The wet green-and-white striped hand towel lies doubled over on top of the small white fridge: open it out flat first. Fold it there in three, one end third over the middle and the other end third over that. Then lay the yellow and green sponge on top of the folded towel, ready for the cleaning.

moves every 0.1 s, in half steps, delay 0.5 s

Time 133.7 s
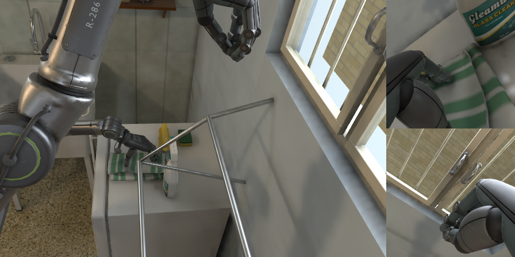C543 R520569379527596504595472514000t518554646i527561650m505559648r485561645l467563630e444592335 L471793507502600501403502476113t518509647i525383651m505375649r485375645l467377622e360749505

hold
Li500502501
Li499505502
hold
Lm501501499
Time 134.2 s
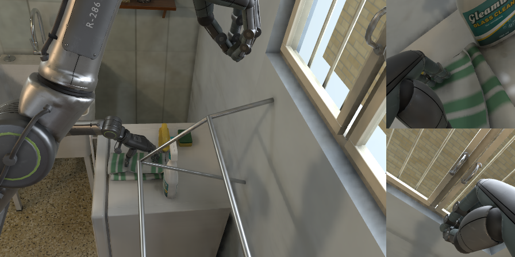C543 R520569379527596504595473514000t518554646i527561650m505559648r485561645l467563630e444592335 L471793507501600501403502476114t518509647i525375648m505375649r485375645l467377622e360749505

hold
hold
hold
hold
Lm500501500
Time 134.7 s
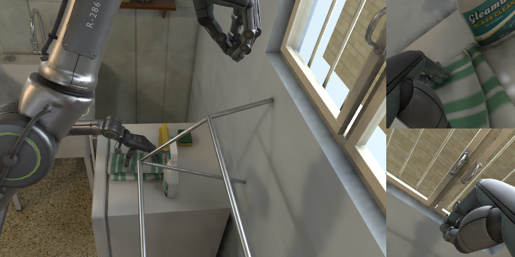C543 R520569379527596504595473514000t518554646i527561650m505559648r485561645l467563630e444592335 L471793507502600501403502476114t518510647i525375648m505375649r485375645l467377622e360749505

Li500501500
Lt501499500m499500501
hold
hold
hold
Lt500499500
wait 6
L498482498m500500499
L498466500
L501448506500496498500
L505436514500492498500t499503500
L513420531501484494500t499504500
L520406548503474492500
